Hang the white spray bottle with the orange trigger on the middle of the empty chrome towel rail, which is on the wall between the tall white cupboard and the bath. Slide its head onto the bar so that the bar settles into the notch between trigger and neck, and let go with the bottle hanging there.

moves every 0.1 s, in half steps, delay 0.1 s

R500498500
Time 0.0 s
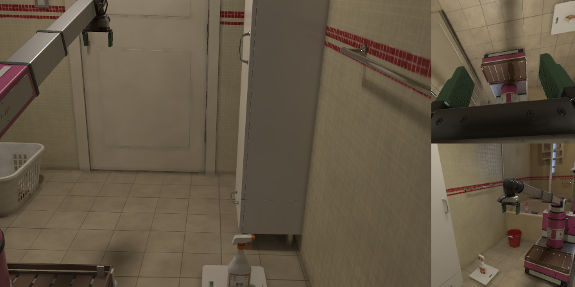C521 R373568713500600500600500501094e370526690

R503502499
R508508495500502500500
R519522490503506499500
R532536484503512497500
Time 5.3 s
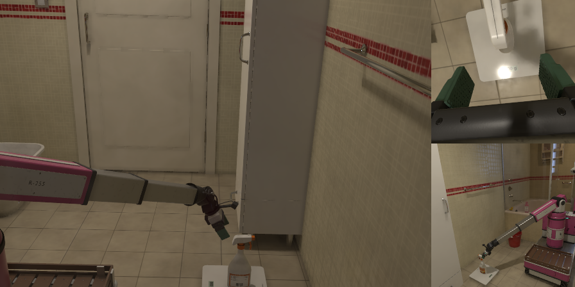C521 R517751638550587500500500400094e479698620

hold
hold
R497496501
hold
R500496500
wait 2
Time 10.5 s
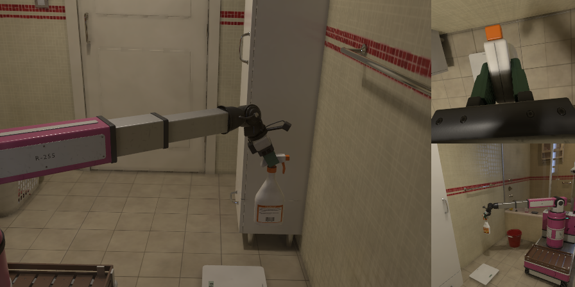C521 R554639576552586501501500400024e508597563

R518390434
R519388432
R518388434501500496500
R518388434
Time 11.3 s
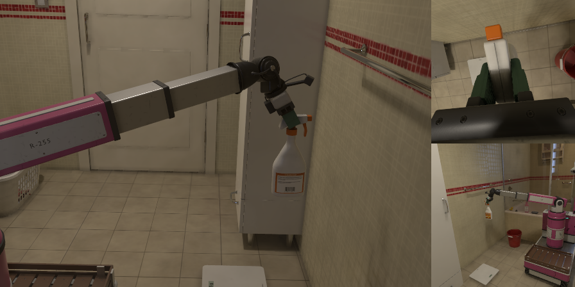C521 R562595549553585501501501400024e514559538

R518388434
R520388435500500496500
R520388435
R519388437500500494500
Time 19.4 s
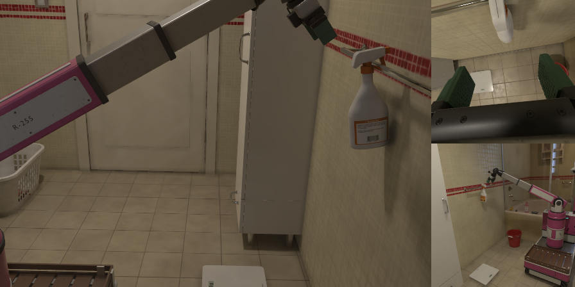C521 R569533522563578500500500400092e518506515

hold
hold
hold
hold
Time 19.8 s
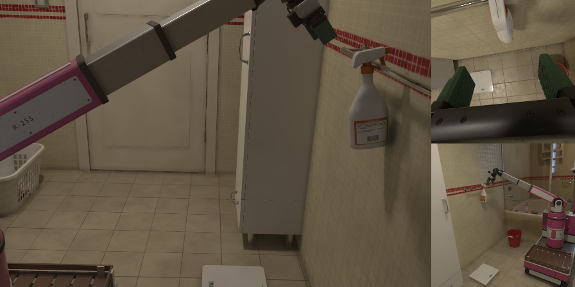C521 R569533522563578500500500400092e518506515

done
